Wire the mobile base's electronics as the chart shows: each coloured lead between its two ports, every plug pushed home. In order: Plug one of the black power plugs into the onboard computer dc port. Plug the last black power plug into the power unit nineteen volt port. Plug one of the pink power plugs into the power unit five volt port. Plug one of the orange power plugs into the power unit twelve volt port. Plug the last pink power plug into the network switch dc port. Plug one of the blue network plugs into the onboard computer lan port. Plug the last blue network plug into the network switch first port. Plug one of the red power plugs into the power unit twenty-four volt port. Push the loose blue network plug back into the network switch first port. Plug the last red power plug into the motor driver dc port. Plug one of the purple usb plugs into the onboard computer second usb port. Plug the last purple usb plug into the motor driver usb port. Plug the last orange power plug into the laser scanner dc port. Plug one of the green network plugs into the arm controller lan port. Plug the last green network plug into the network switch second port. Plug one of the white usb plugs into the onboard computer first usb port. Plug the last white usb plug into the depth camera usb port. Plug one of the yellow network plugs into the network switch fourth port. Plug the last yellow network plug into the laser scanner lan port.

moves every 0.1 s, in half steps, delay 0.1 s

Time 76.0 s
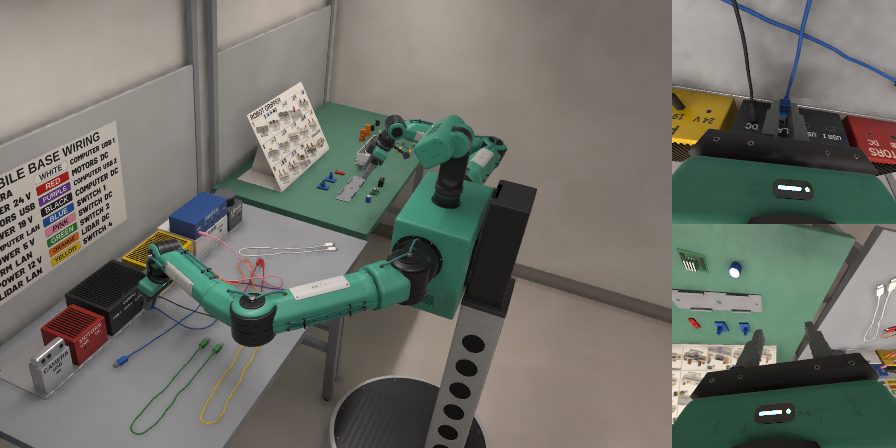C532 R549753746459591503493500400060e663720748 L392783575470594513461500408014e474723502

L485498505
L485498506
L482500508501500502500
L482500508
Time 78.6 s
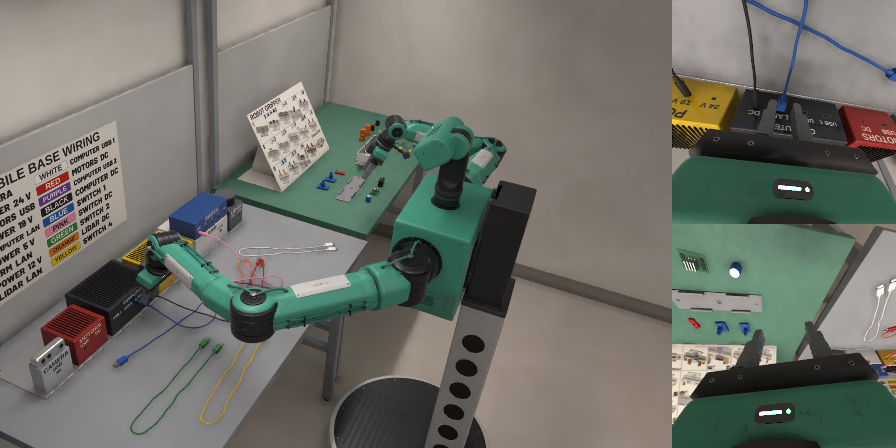C532 R549753746459591503493500400060e662722748 L392776574469594512463499407022e474720502

L501498443501452497500
L490508430499438498504
L487510425499432498500
L489510424501430497504e502494499
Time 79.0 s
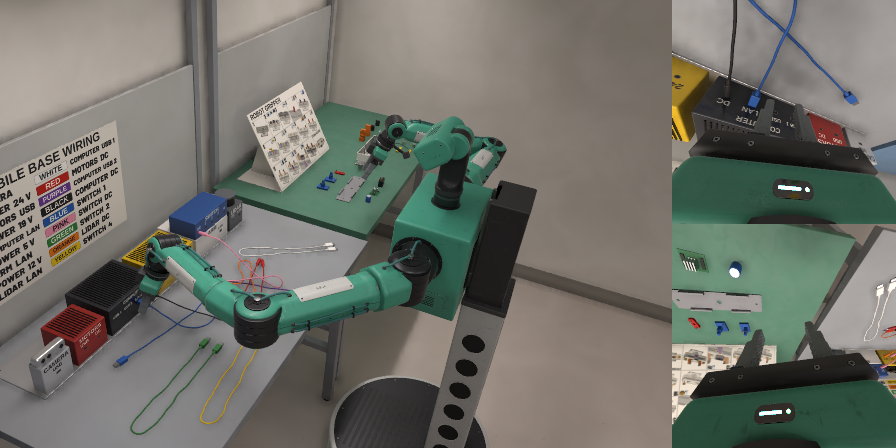C532 R549753746459591503493500400060e662722748 L392776562467595500498500400029e477720497

L488510422501430497500
L488510422499430498503
L489512424499428498500
L490512432502432499500
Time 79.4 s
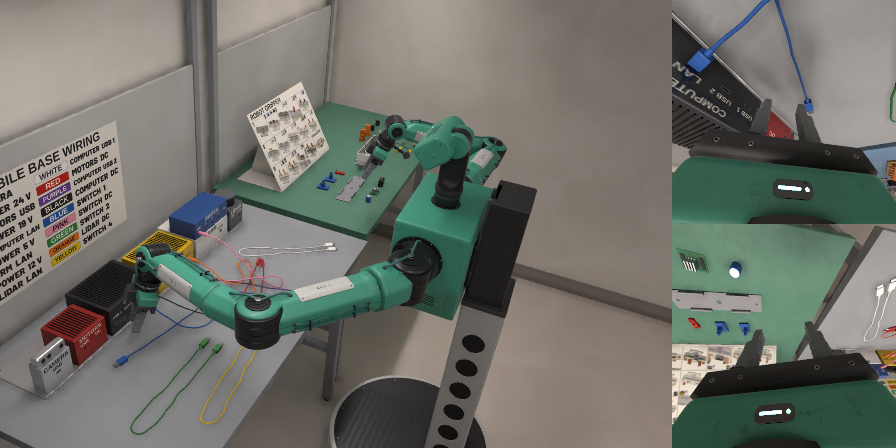C532 R549753746459591503493500400060e662721748 L390778546473595485547500412036e477719496

L494512440502436499500
L496510451500448500500
L497508468500464500500
L499504483500478500500
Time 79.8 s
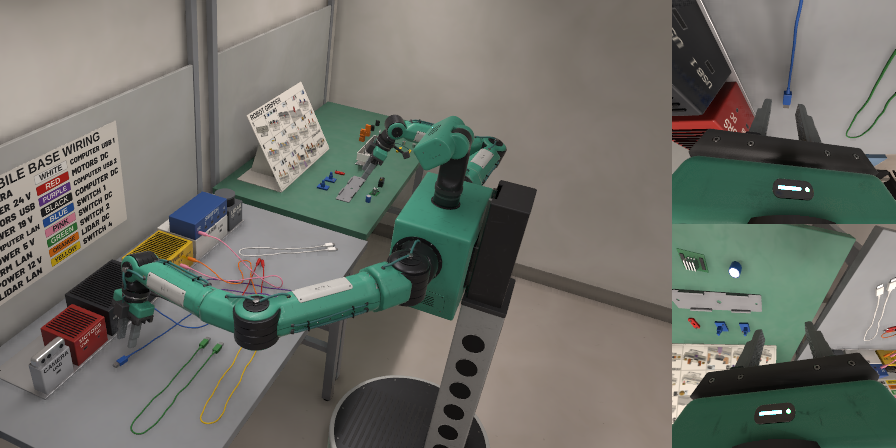C532 R549753746459591503493500400060e662721748 L388781535482595476579500439036e477721497

Le495496509
L501498497
hold
hold
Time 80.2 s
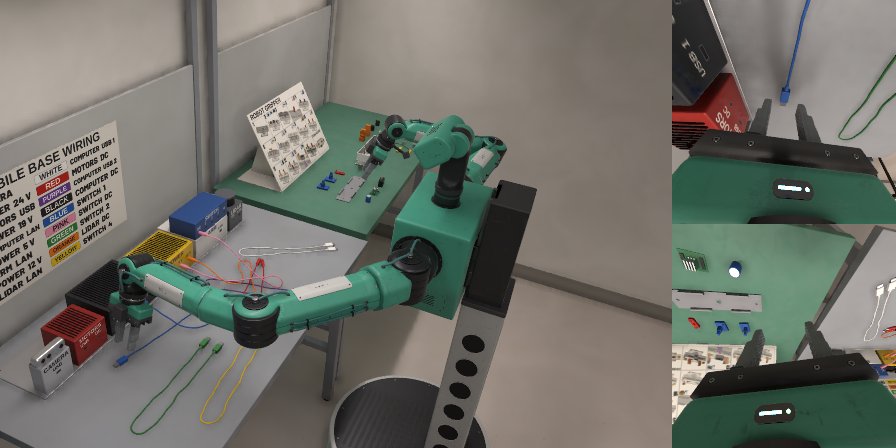C532 R549753746459591503493500400060e663721748 L388781533484595475583500445036e476721498

L500516496500500500496
L498534490500500500493
L497544488
L495540489
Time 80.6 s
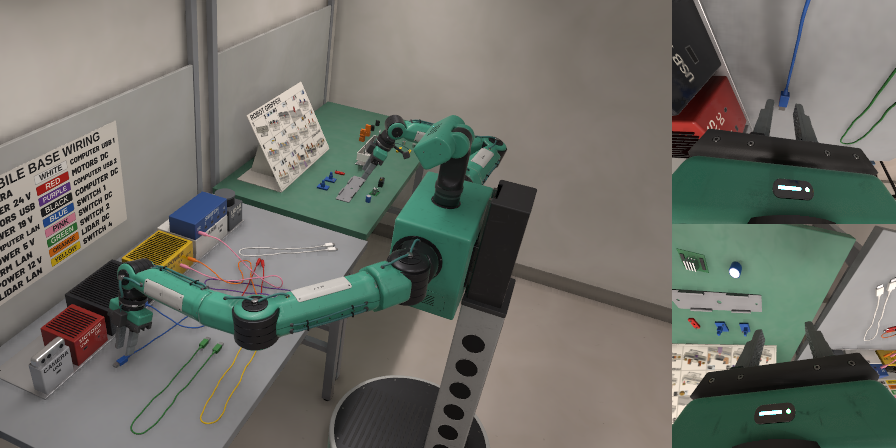C532 R549753746459591503493500400060e663721748 L387786532484595475583500445029e476722498

L496534491
L497522493
L500510496
L501502497
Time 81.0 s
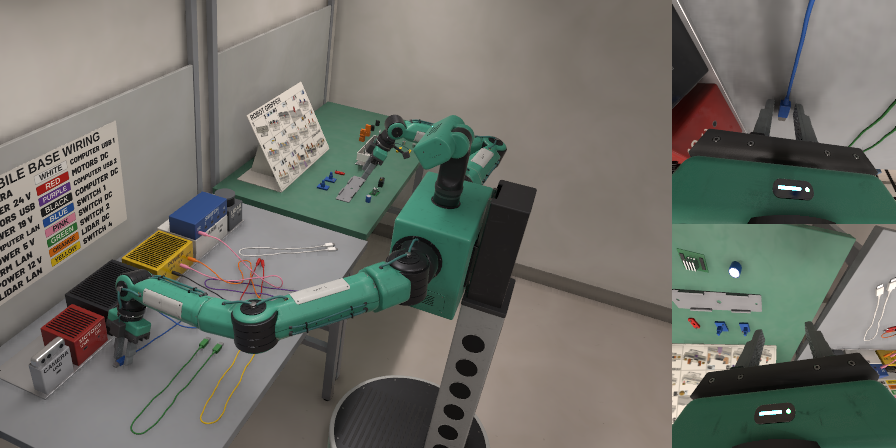C532 R549753746459591503493500400060e663721748 L386793530484595475583500445029e476725499

hold
L501498497500500500471
hold
hold
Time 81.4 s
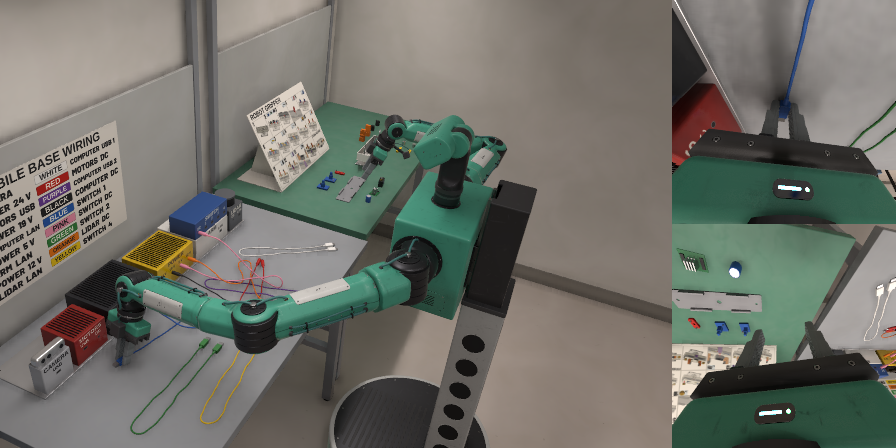C532 R549753746459591503493500400060e663721748 L386793530484595475583500445014e476726499

hold
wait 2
L502476499
L504448498500504500500
L510418498500510500500e506466484
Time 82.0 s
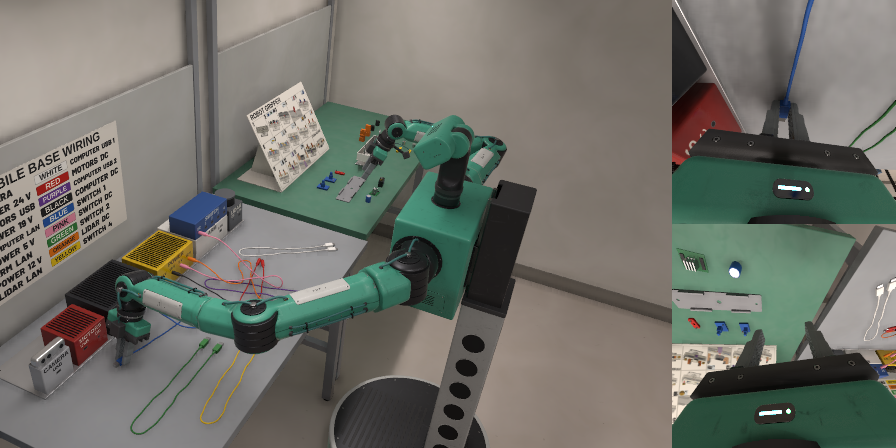C532 R549753746459591503493500400060e663721748 L386792530484595475583500445014e476725499

L516400497500518500500e514460477
L521390498500522500500e515458474
L522390499500526500500e516458476
L524396509500528500500
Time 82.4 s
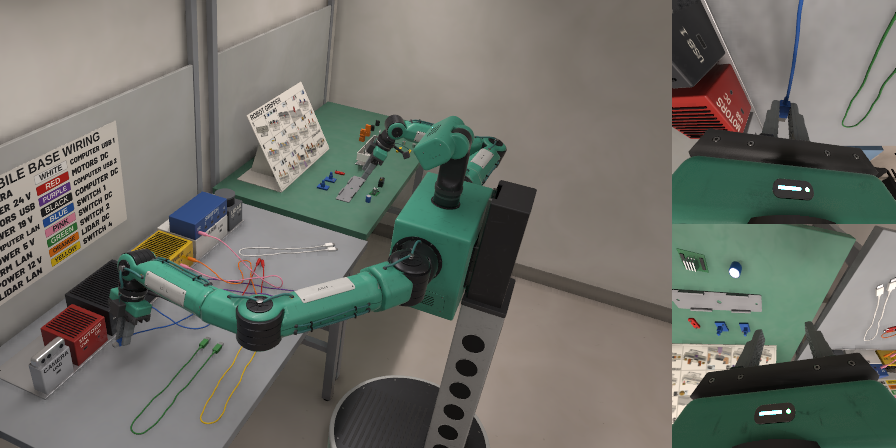C532 R549753746459591503493500400060e662721748 L389772530481595477576500435014e479717493

L529404527500528500500
L536434554500528500500
L544462581500530500500
L547484599500528500500
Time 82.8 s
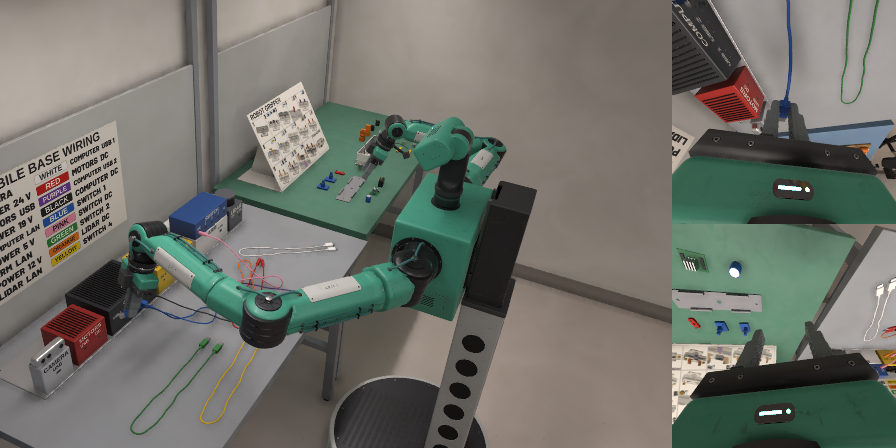C532 R549753746459591503493500400060e662722748 L395753536476595482562500421014e482711490

L547494604500526500500e483492527
L548498606500526500500e481490532
L548498606500526500500e479490537
L548498606500526500500
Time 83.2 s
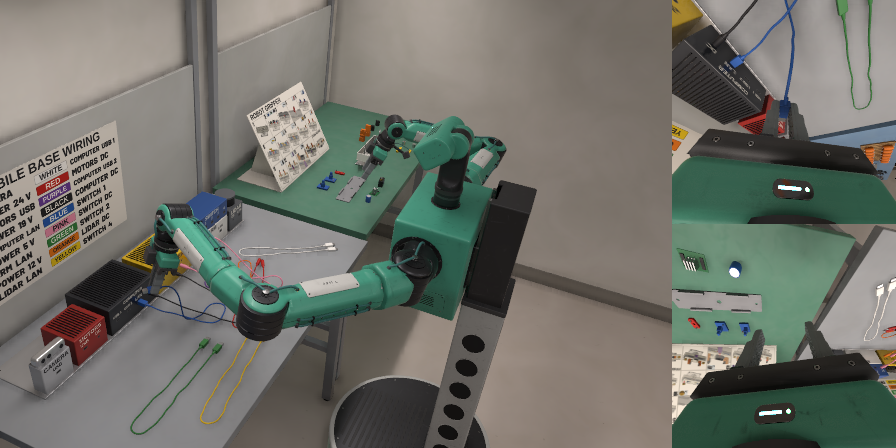C532 R549753746459591503493500400060e662721748 L404751557472595486545500410014e479710494

L548498606500526500500
L547498604500526500500
L547498604500526500500
L548498606502526499500e476492560
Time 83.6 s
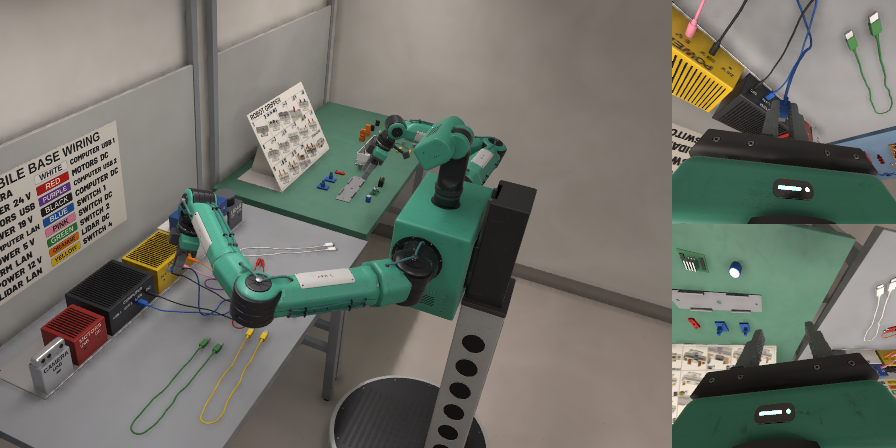C532 R549753746459591503493500400060e662721748 L413751580470595491527499404014e474709503

L548500606502526499500e478488564
L547498604501526502500
L548500606501526502500
L545500605500526500500
